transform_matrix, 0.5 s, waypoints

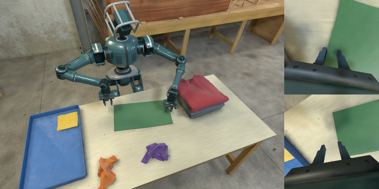R 366 -231 937, 0 0 -100, 22 98 0, 40. L 500 243 814, -1 -7 -100, -21 -98 7, 35. Base. Camera 1317 -288 1938, -67 24 -70, 34 94 0
right matrix: -0.976 0.218 -0.002 0.366 0.218 0.976 0.001 -0.231 0.002 0.001 -1.000 0.937; gripper: 0.040
left matrix: 0.979 -0.205 -0.011 0.500 -0.205 -0.976 -0.067 0.243 0.003 0.068 -0.998 0.814; gripper: 0.035
base: 0.000 0.000 0.000

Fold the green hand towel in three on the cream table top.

right matrix: -0.976 0.218 -0.002 0.366 0.218 0.976 0.001 -0.231 0.002 0.000 -1.000 0.937
left matrix: 0.978 -0.207 -0.015 0.499 -0.208 -0.975 -0.077 0.236 0.001 0.079 -0.997 0.811; gripper: 0.023
